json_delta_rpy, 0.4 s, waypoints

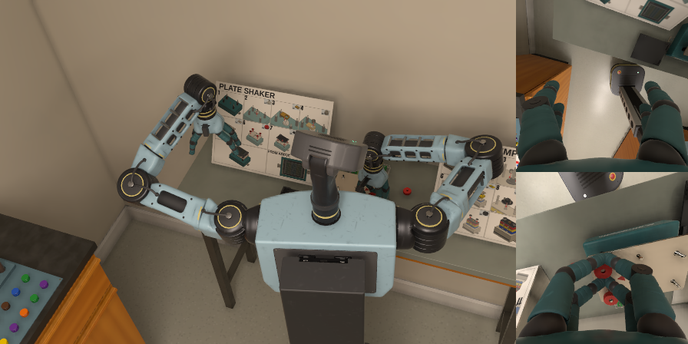R 401 -109 105, 0 0 -100, 47 88 0, 0, tips 19 -1 128, 19 7 132, -19 6 132, -19 -1 127. L 379 346 345, 0 0 -100, 0 -100 0, 112, tips 19 66 131, 19 -66 131, -19 -66 131, -19 66 131. Base. Camera -830 -96 1638, 64 17 -75, 12 -98 -12

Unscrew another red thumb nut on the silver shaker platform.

{"right": {"position": {"x": -0.1, "y": 0.2, "z": -0.4}, "rotation": {"roll": 0.0, "pitch": 0.0, "yaw": -0.2}, "grip": 0.35, "thumb": {"thumb_x": -0.4, "thumb_y": -28.0, "thumb_z": 2.1}, "index": {"index_x": 0.0, "index_y": 20.8, "index_z": -1.0}, "middle": {"middle_x": 0.0, "middle_y": 20.7, "middle_z": -1.0}, "ring": {"ring_x": 0.0, "ring_y": -25.9, "ring_z": 4.7}}, "left": {"position": {"x": 0.2, "y": 0.9, "z": -0.3}}}
